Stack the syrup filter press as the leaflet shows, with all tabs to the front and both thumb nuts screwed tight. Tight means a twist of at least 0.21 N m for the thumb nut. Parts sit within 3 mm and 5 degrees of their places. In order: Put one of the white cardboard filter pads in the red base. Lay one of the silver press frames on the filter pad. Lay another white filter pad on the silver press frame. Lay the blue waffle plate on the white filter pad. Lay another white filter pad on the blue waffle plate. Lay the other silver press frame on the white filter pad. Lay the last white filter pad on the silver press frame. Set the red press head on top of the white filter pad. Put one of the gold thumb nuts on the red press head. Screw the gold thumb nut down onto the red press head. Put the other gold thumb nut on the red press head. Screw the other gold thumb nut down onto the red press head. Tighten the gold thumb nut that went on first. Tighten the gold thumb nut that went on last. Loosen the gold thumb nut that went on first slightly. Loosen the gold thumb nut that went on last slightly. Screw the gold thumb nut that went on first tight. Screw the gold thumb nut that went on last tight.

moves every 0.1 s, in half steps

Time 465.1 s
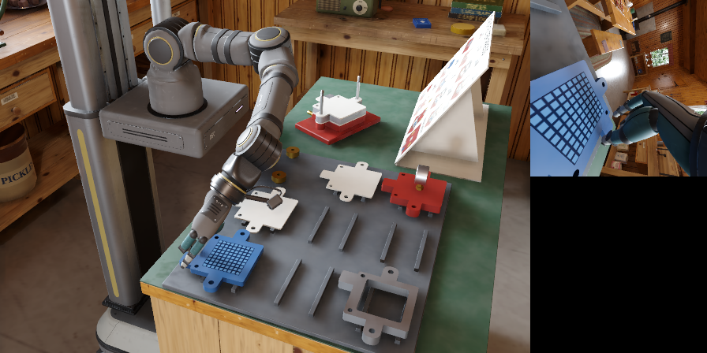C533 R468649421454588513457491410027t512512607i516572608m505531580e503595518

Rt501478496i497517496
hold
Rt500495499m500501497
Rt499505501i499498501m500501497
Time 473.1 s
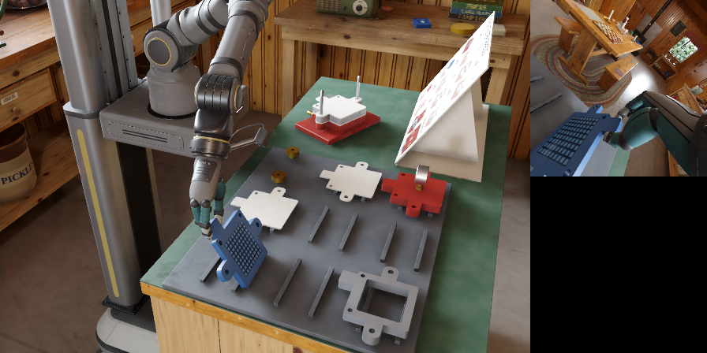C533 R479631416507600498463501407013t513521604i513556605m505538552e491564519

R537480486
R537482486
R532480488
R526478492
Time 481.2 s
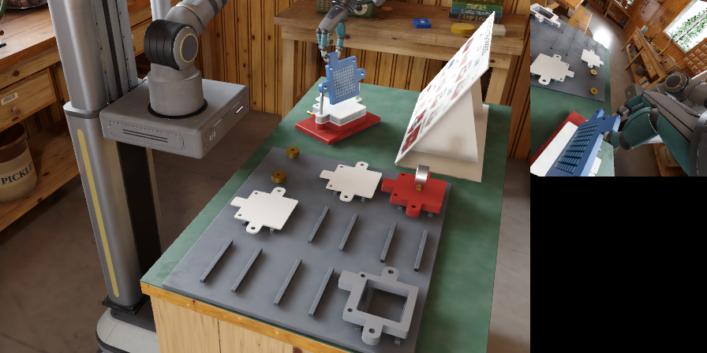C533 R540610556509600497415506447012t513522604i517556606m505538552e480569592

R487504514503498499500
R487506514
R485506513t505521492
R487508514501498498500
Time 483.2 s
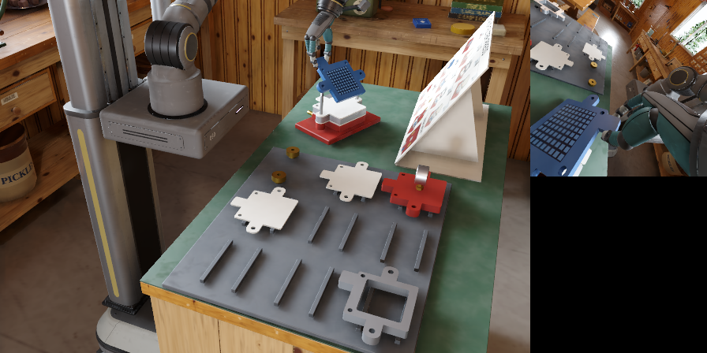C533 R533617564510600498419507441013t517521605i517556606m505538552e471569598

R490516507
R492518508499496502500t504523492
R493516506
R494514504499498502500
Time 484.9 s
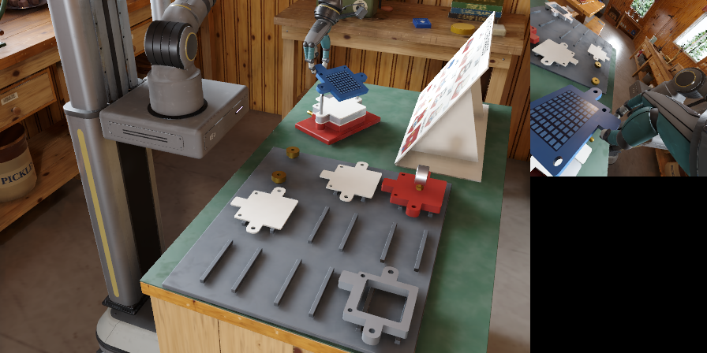C533 R533621565508600497424504436013t519521604i517556606m505538552e470571600

hold
Rt500523493i499479492
hold
hold
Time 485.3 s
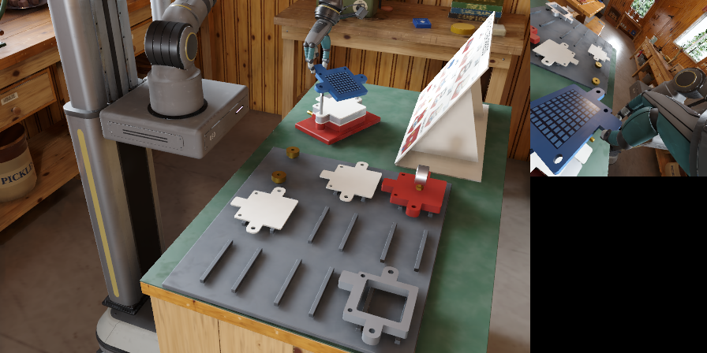C533 R533621565508600496424504436013t518521605i512555605m505538552e470571600

Rt501523492i503481493
hold
hold
R500498496503500497500t500523492
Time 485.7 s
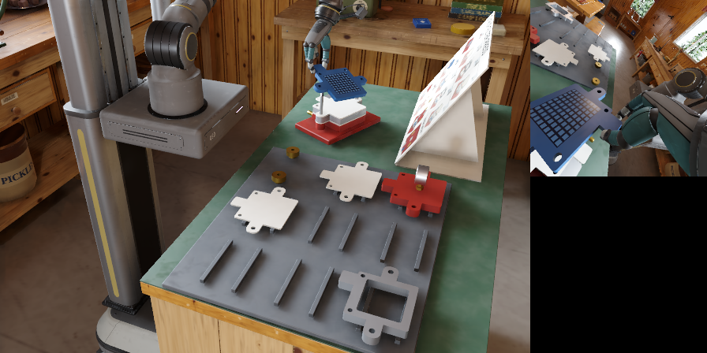C533 R533621565508600496424504436013t518521605i513555605m505538552e470571600

R500496496504500495500
R498496495506500492500
R495494496507500490500t499522493i503480493
R493496495507500488500
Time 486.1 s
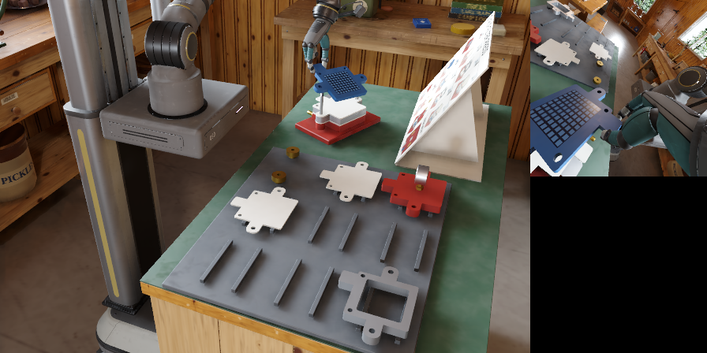C533 R532621565512599499424508436013t518521605i513555605m505538552e468569600

R493496495507500488500
R495496498507500490500
R497496497505500493500t499523492
R499496497504500495500
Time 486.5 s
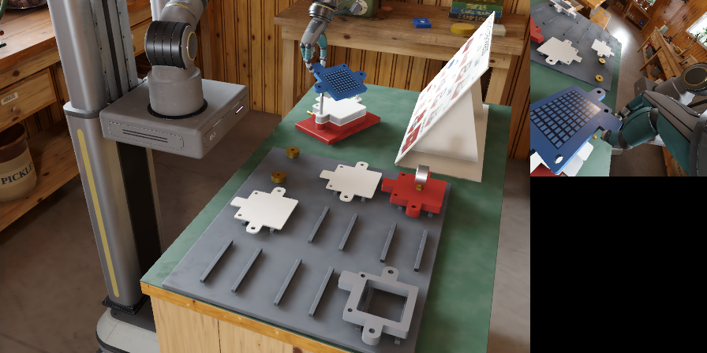C533 R532620564517598502425515436013t517521605i512555605m505538552e465567600

hold
Rt498522493
hold
hold
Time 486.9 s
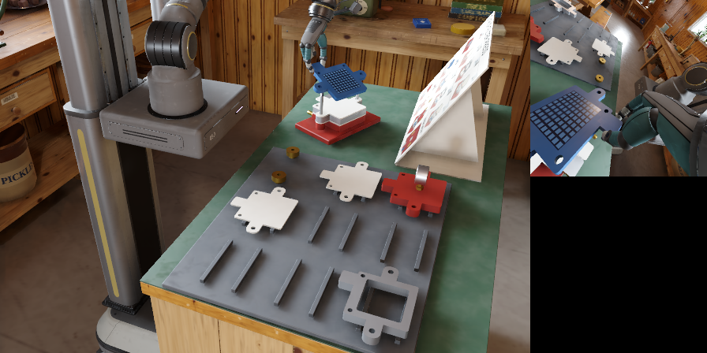C533 R532620564518598503425516436013t516521605i512556605m505538552e465567600

R501498498500498500500
hold
R502498501500494500500t498523492
R502500501501492498500
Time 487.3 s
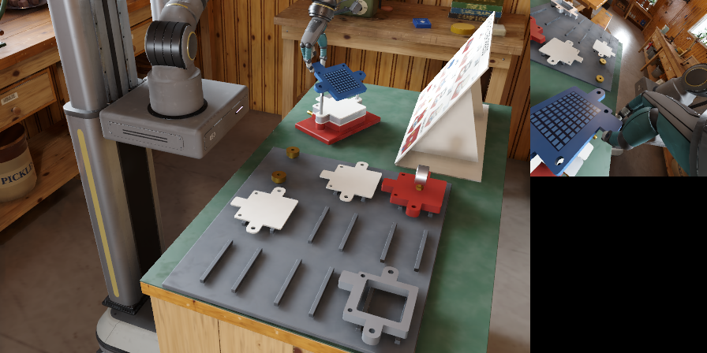C533 R532620564518598503426515435013t515521605i512556605m505538552e465567600

R502500501503490499500
R503500499503490499500
R503500499502490501500
R502500501500492500500
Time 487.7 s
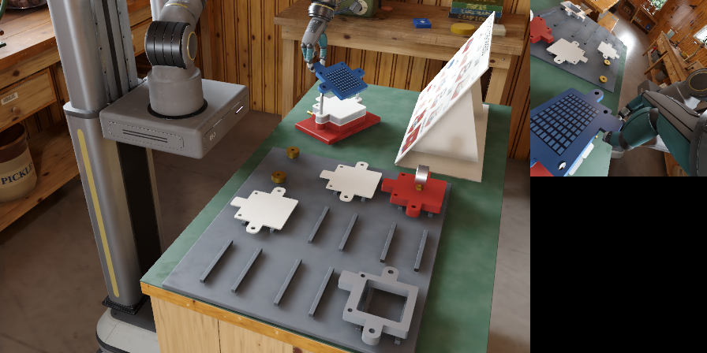C533 R532620565518598504430516430013t514521605i512556605m505538552e464566600

R502500501501492498500
R502500501501492498500
hold
hold
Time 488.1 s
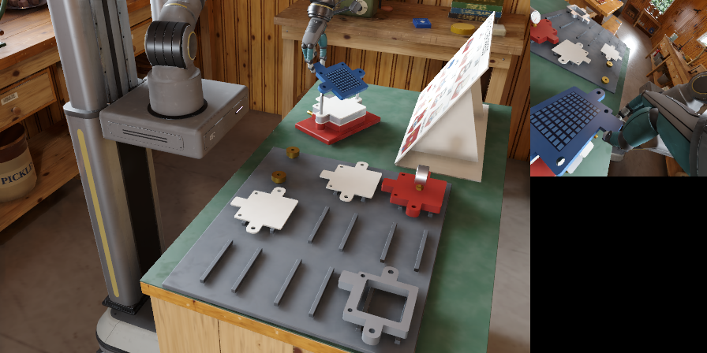C533 R532620565518598505433516428013t515521605i512556605m505538552e463566600

hold
hold
Rt498522492i504478492
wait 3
R501500498500500500500
R502502501499500502500
R502504501499502502500
R502506501499502502500
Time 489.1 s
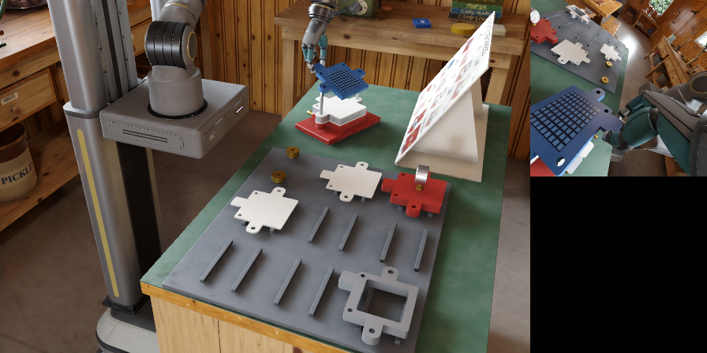C533 R533621565517599504432514428013t515521605i513556605m505538552e464567600

R500508500
R499510502499498502500
R497512501
R497512501
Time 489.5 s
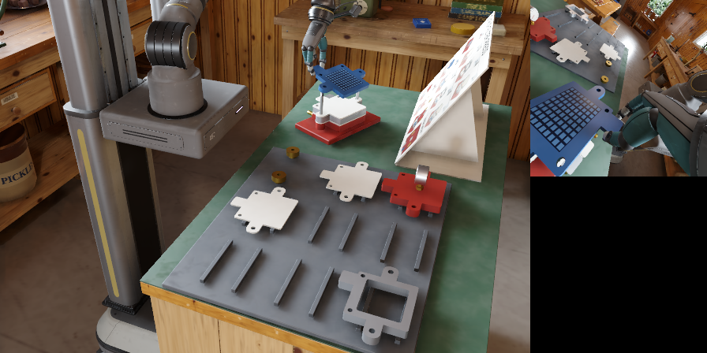C533 R532623566516599503432513428013t514521605i513556605m505538552e464568600

R498512499500498500500
Rt497522492
hold
hold
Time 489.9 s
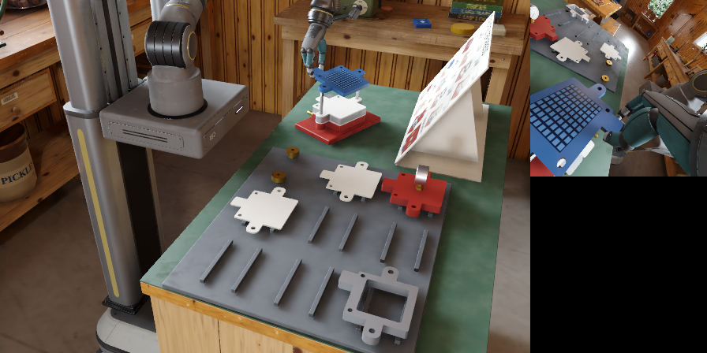C533 R532624566515599503432513428013t513521604i513556605m505538552e464568601

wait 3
R500498500
R497498501
hold
R496498500
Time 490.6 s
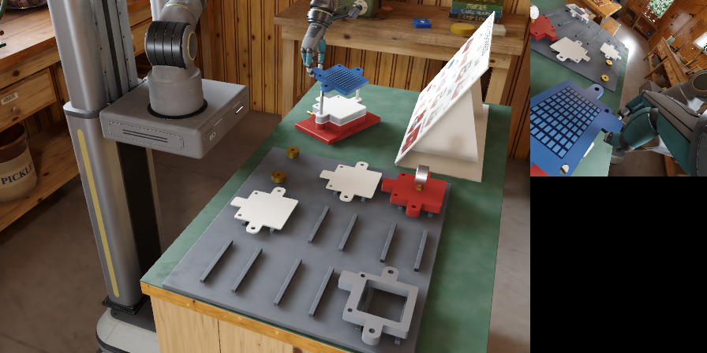C533 R532624566516599503432513428013t511521604i513556605m505538552e463568601

R495498498
Rt503522493
hold
hold
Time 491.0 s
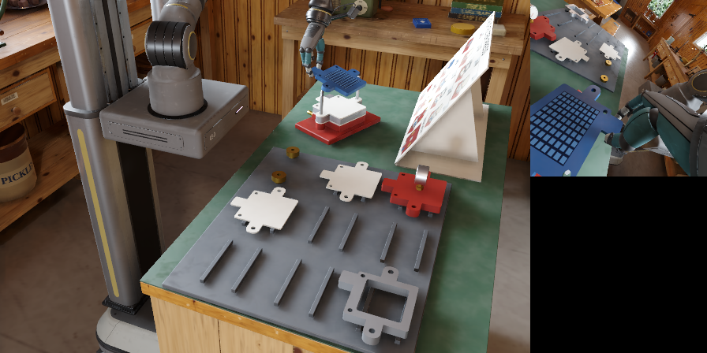C533 R531624566515599502432512427013t510521604i514556605m505538552e463568601

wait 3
R499498497503502499500
R499498497503504499500t504523493i502480493
R497496497503506497500
R498496495506504496500
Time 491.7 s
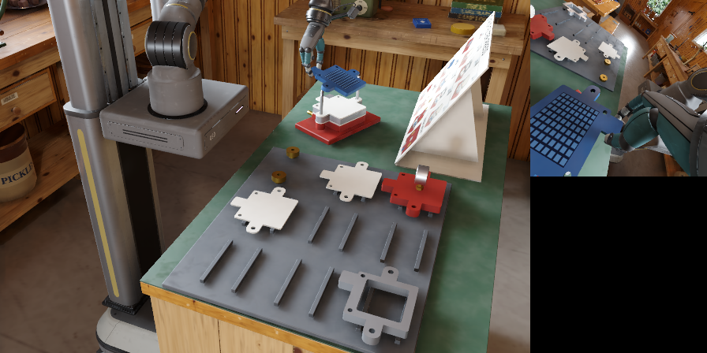C533 R531623566516599503431513429013t510520605i513555605m505538552e463568601

R498494495509504495500
R498494495510502493500t505524492
R497496497508502492500t502510496i502491496
R497498497508500492500
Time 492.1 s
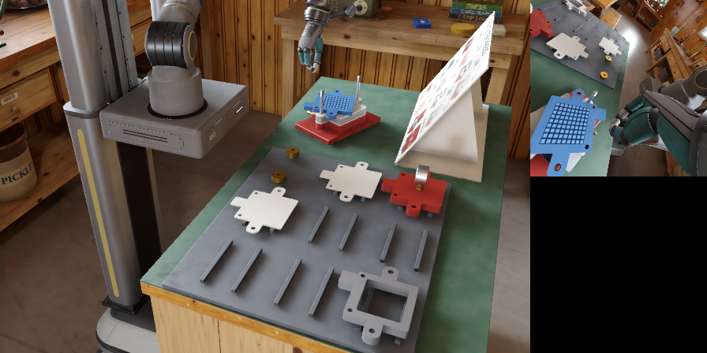C533 R530623566520598507430520431000t513536601i516542601m505538552e461566600

R498498495507500494500t500491504i498509504m500499510
R498496495507500494500t500495504i497507504
Rt500497503i497505503
Rt500503501i499499501
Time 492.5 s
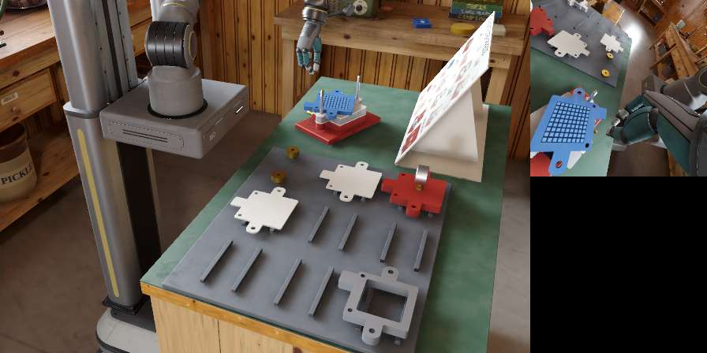C533 R530622566523597511431524432000t513531605i514548605m505536562e460564600

R499498497t500506500i500496500
Ri500496500
Rt500504500i500495500
Rt501508497i502491497m500500499
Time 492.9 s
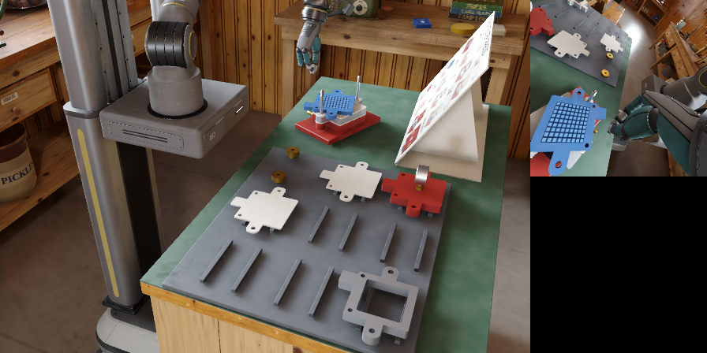C533 R530622566523597511431524432000t512535605i514545606m505537562e459564599

Rt502517493i503483493m500500497
Rt503523489i505478489
Ri504479489m500500497
Rm500500497
